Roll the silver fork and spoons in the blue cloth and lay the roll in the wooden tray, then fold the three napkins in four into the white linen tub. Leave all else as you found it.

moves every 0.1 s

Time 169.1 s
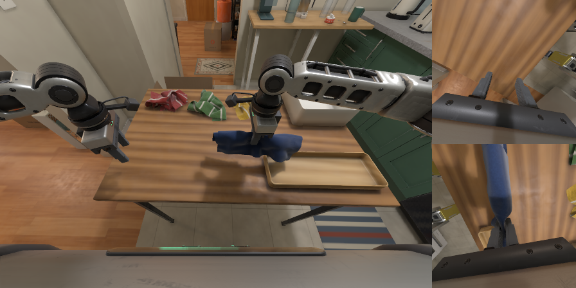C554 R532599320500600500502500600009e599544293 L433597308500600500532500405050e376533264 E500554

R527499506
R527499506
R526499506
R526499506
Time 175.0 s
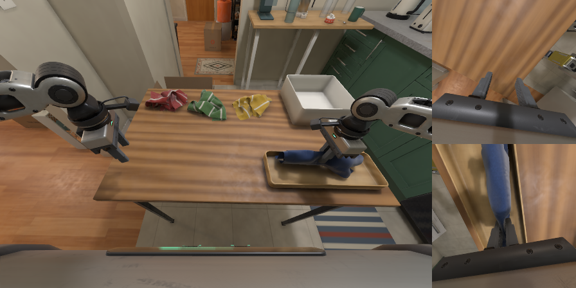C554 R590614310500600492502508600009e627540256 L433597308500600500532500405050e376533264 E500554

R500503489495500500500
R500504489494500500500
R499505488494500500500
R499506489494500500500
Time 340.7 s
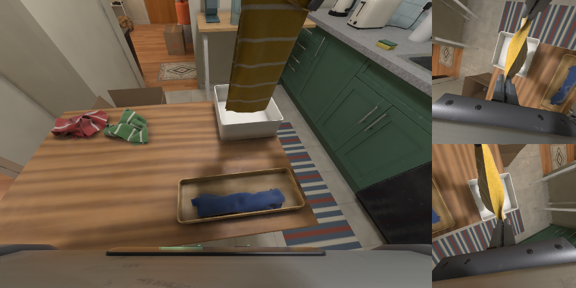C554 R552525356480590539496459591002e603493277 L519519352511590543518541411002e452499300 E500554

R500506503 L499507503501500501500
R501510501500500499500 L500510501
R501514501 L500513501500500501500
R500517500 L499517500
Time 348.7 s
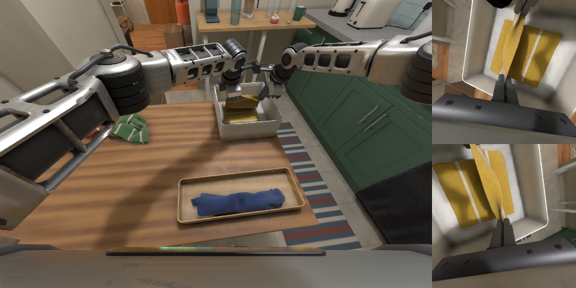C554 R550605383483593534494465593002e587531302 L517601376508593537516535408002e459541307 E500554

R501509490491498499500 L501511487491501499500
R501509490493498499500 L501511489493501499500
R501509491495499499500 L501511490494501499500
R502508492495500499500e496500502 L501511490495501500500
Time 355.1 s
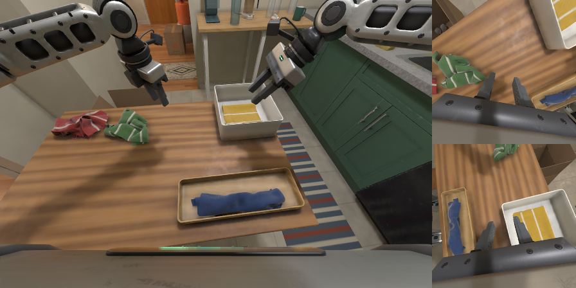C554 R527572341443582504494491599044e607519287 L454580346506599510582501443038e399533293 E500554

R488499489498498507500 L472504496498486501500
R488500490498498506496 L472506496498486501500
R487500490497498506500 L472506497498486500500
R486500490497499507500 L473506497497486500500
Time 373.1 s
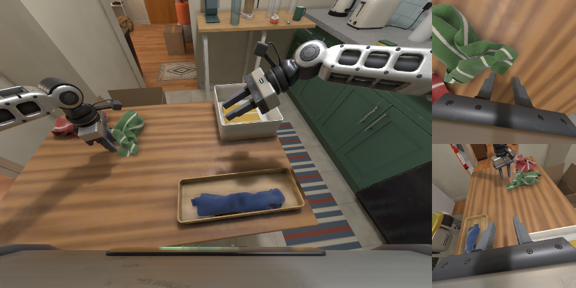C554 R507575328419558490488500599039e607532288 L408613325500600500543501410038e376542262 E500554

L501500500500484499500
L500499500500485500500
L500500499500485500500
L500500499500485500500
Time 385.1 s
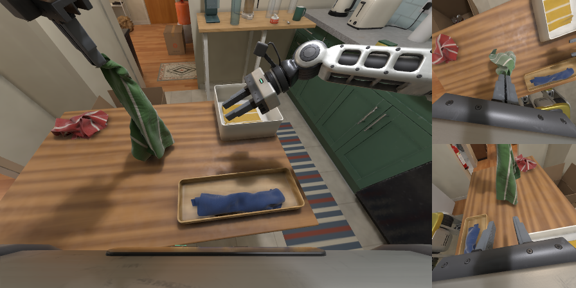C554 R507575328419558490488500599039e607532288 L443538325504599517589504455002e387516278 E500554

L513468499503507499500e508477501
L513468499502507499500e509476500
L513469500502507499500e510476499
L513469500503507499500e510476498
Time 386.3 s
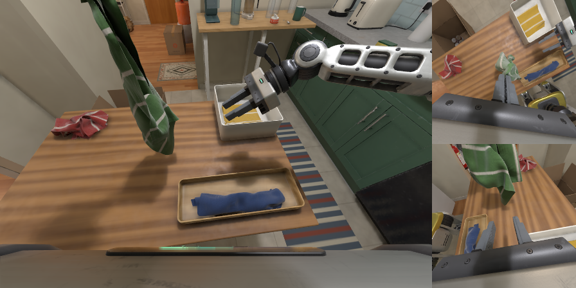C554 R507575328419557490488500599039e607532288 L453515324510597522580505440002e395498278 E500554

hold
hold
hold
hold
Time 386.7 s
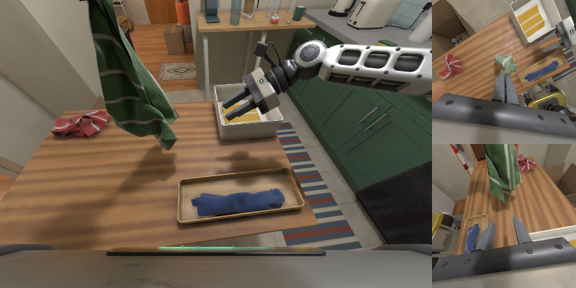C554 R507575328419557490488500599039e607532288 L453515324510597522580505440002e395498278 E500554

hold
hold
L500499500
hold
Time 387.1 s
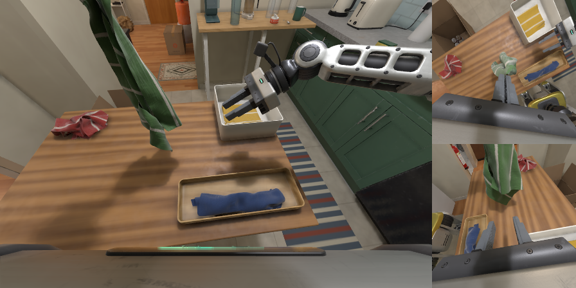C554 R507575328419558490488500599039e607532288 L453515324510597522580505440002e395498278 E500554

L500500500500501500500
hold
L500500500
hold
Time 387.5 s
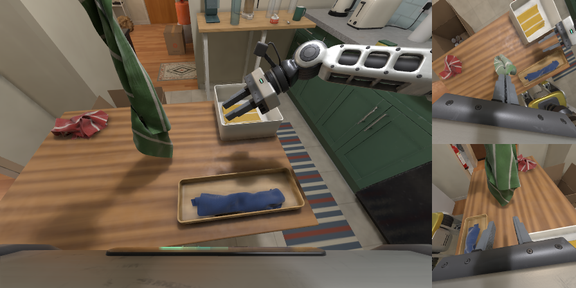C554 R507575328419558490488500599039e607532288 L453515324510597522580505440002e395498278 E500554

hold
hold
hold
hold
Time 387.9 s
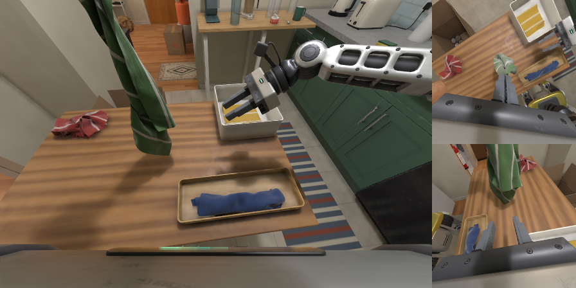C554 R507575328419558490488500599039e607532288 L453515324510597522580505440002e395498278 E500554

hold
hold
hold
hold
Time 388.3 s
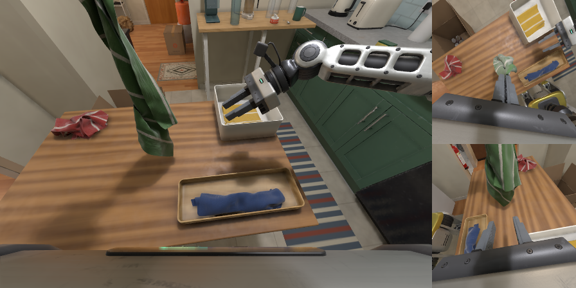C554 R507575328419558490488500599039e607532288 L453515324510597522580505440002e395498278 E500554

hold
hold
hold
hold
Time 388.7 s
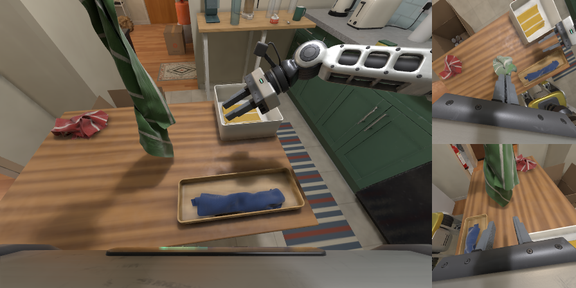C554 R507575328419557490488500599039e607532288 L453515324510597522580505440002e395498278 E500554

hold
hold
hold
hold
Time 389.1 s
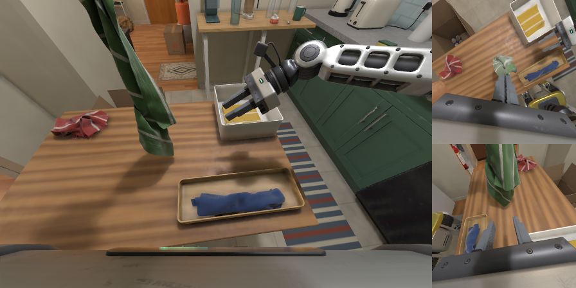C554 R507575328419558490488500599039e607532288 L453515324510597522580505440002e395498278 E500554

hold
hold
hold
hold
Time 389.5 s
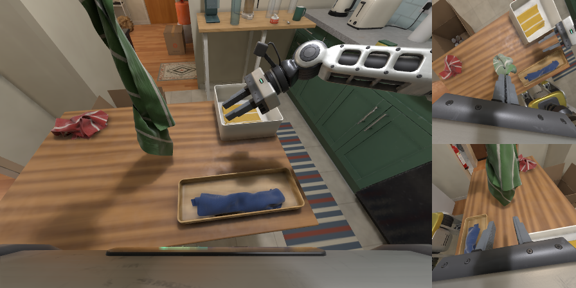C554 R507575328419558490488500599039e607532288 L453515324510597522580505440002e395498278 E500554

hold
hold
hold
hold
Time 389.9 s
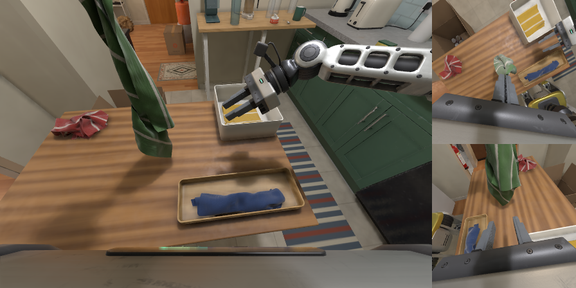C554 R507575328419557490488500599039e607532288 L453515324510597522580505440002e395498278 E500554

hold
R500503494504503502503 L504499500500496500500
R500506487507506505500 L507497500500492500500
R500506484508507506496 L509496499500490500500
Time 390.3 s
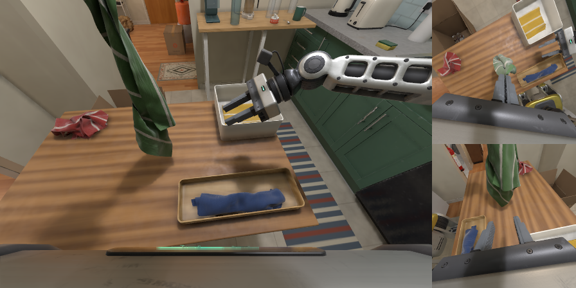C554 R507577324416554498494493600042e610533285 L455514324509597523584505446002e396497279 E500554

R499505486508506505495 L509496499500490500500
R498505488509506505500 L507497500500491500500e507489498
R497506489509507505500 L507497500500491500500e506486494
R497505489508507506500 L508497499500490499500e506488496
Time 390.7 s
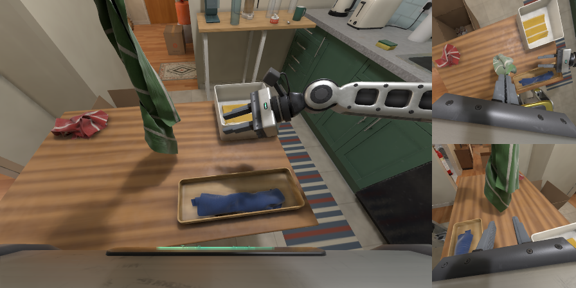C554 R506579319413547514505480598037e615535279 L458513324505597524591505459002e399492278 E500554

R497504490508506506500 L507497499500490499500
R496504492508506505500 L506498500500490500500
R494503492508506505503 L506498500500490500500
R494502492508506506500e486466516 L506497500500491500500
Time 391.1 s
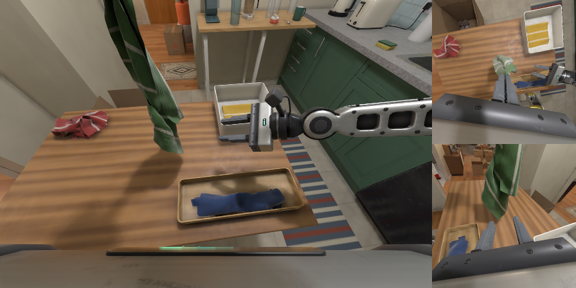C554 R504580315411537527515469594040e615531279 L461512324502597524596505473002e402489278 E500554

R495502493509507506496e487476515 L505497500500491500500
R495502495509507505500e490496511 L505498499500490500500
R495503496508507505500e493509509 L505498499500490500500
R495502496508507505500e497516506 L504498500500490500500
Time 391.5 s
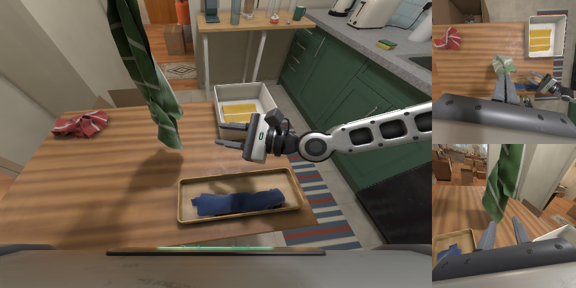C554 R502581313412526540528459587036e611527284 L463510323499597524599505487002e406487279 E500554

R494501496508507505500e498522505 L504499500500491500500
R493500497508506505500e497527503 L504499499500491500500e506491495
R493500498509506506497e497529502 L503498499500490500500e507487492
R494500498509507506500e496531501 L502498500500490500500
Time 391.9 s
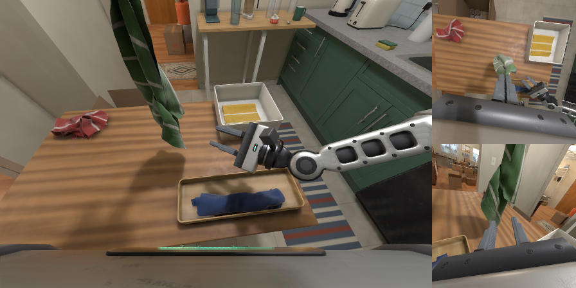C554 R499581312415513551539451578033e609538286 L464510323495597523600505501002e408483277 E500554

R493500498509507505500e495530501 L502499500500490500500
R492499498508506505500e491526503 L502500500500490500500
R493498499508506506500 L501499500500491500500
R493498499508507506500 L500499500500491500500
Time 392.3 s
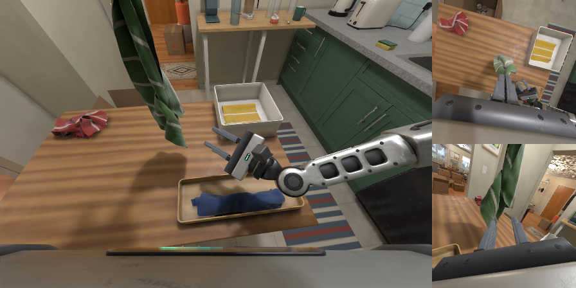C554 R496581311420500560550446567033e606549287 L465509323492597522599505515002e411481277 E500554

R492498500508507505500 L500500499500491500500
R491498501507505504500 L500500499500494500500
R491498502506504504503 L500500500
R490499503505504503500
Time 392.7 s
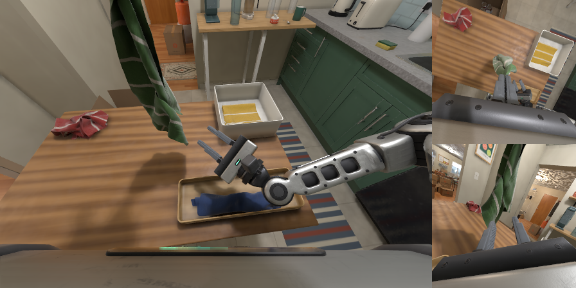C554 R492580312425488565559443557036e599557289 L465510323490597522597505522002e412481277 E500554

R488499505504503503496
R487498507504503503500
R486498507504504503500
R485497508504504502500
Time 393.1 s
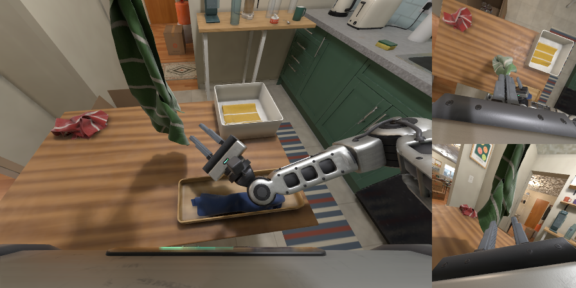C554 R486579315429481568564442550032e592563292 L465510323490597522597505522002e412481277 E500554

R486497508504503502500
R492498505503502502500
R498500502501501501503
R500500500
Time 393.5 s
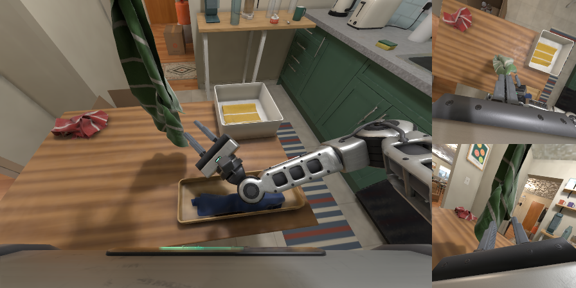C554 R484579317431477569566442547035e587565293 L465510323490597522597505522002e412481277 E500554

R500500500500500500497
hold
hold
hold
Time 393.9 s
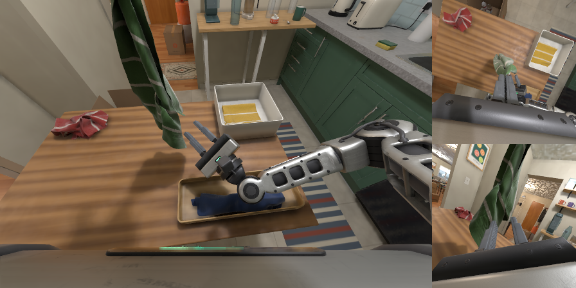C554 R483578317431477569567442547030e587565293 L465510323490597522597505522002e412481277 E500554

hold
hold
hold
hold
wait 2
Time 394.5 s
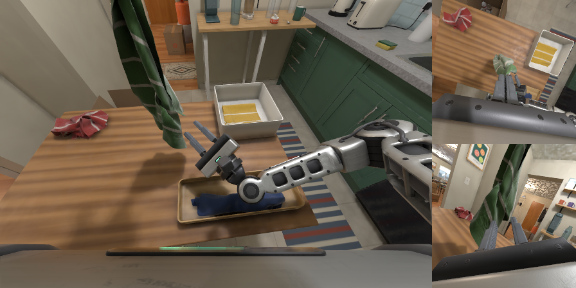C554 R483579317431477569566442547030e587565293 L465510323490597522597505522002e412481277 E500554

hold
hold
hold
hold
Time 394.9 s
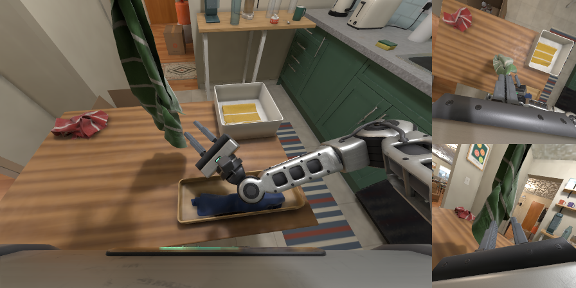C554 R483578317431477569566442547030e587565293 L465510323490597522597505522002e412481277 E500554

hold
hold
hold
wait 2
R500500501500500500503
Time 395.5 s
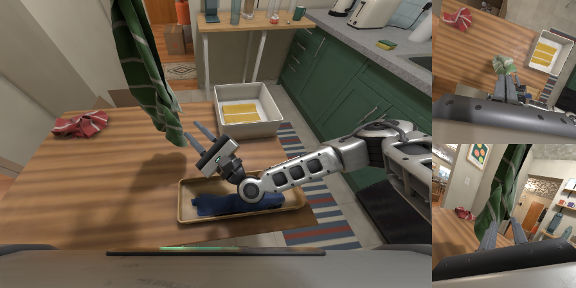C554 R483579317431477569566442547030e587565293 L465510323490597522597505522002e412481277 E500554

R499499506
R498498512500500499495
R497497514e498491506
R497497514
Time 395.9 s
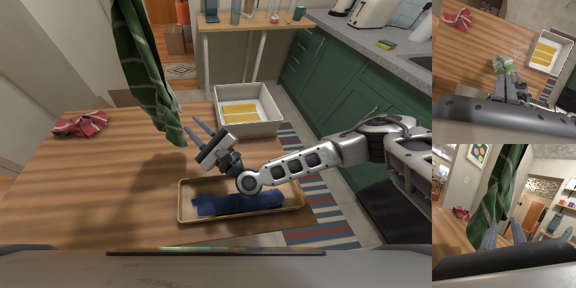C554 R483578321431478569566441547028e587563294 L465510323490597522597505522002e412481277 E500554

R497497512
R496497511
R496498510
R496498509500500500503
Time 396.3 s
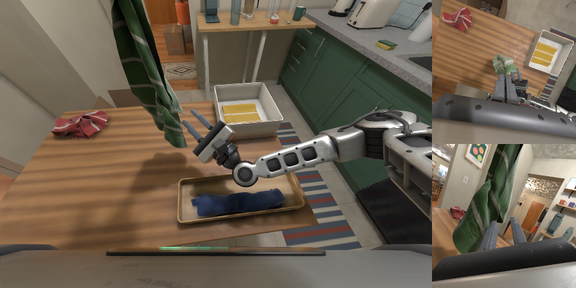C554 R481577326431478569566441547030e585562296 L465510323490597522597505522002e412481277 E500554

R495498508
R494498507500500500495
R493498507
R492498506
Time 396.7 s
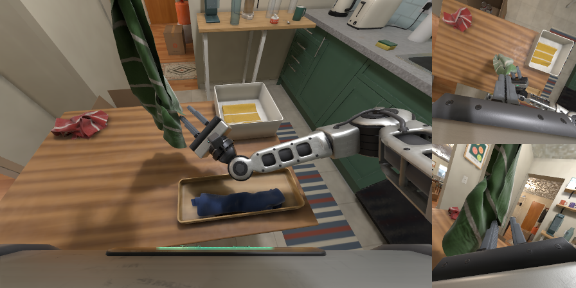C554 R478576329431478569566441547026e583561297 L465510323490597522597505522002e412481277 E500554

R491498505
R492498504
R495499502
hold
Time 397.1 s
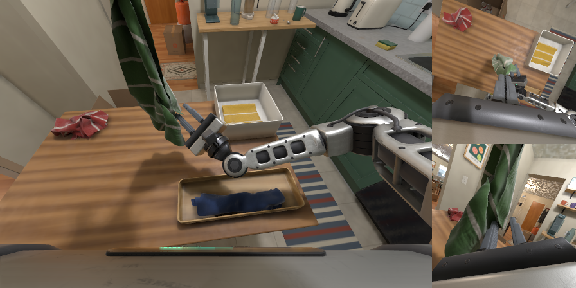C554 R475575331431478569566441547026e580561298 L465510323490597522597505522002e412481277 E500554

hold
hold
hold
R500500500
